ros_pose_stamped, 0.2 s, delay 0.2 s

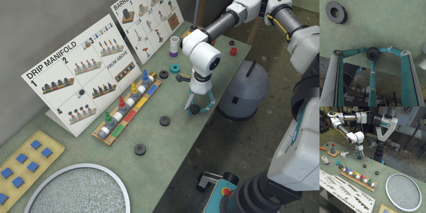R 381 -152 13, 0 0 -100, -23 -97 0, 46, tips 0 -29 199, 26 15 199, -25 14 200. Base. Camera 223 403 827, 29 -49 -82, -85 -52 1
pose: {position: {x: 0.3810, y: -0.1519, z: 0.0132}, orientation: {x: 0.994, y: -0.113, z: 0.000, w: 0.000}}
gripper: {position: 0.0456}
thumb: {thumb_x: 0.0000, thumb_y: -0.0288, thumb_z: 0.1994}
index: {index_x: 0.0258, index_y: 0.0151, index_z: 0.1994}
middle: {middle_x: -0.0251, middle_y: 0.0144, middle_z: 0.1997}
base: {forward: 0.0000, left: 0.0000, turn_left: 0.000}

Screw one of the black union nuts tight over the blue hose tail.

pose: {position: {x: 0.3825, y: -0.1525, z: 0.0232}, orientation: {x: 1.000, y: -0.029, z: -0.001, w: 0.000}}
gripper: {position: 0.0254}
thumb: {thumb_x: 0.0000, thumb_y: -0.0237, thumb_z: 0.1994}
index: {index_x: 0.0197, index_y: 0.0118, index_z: 0.1986}
middle: {middle_x: -0.0179, middle_y: 0.0102, middle_z: 0.1985}
base: {forward: 0.0001, left: 0.0001, turn_left: 0.000}
